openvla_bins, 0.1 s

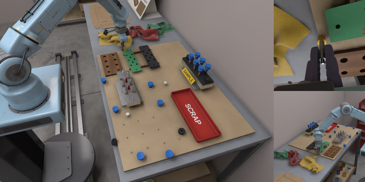R -91 -294 1135, 2 68 73, 27 70 -66, 8. Base. Camera 683, -2 -68 -73

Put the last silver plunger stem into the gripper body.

128 126 126 128 128 128 0 128 128 128
